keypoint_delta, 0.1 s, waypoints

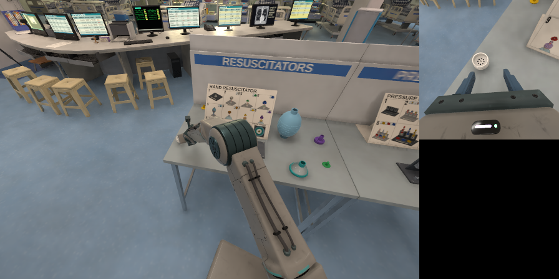R -129 653 683, -26 73 64, 93 1 37, 65. Base. Camera 735, 0 70 72, 100 0 0

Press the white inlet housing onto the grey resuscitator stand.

R467500517500500500500499499 B500500500
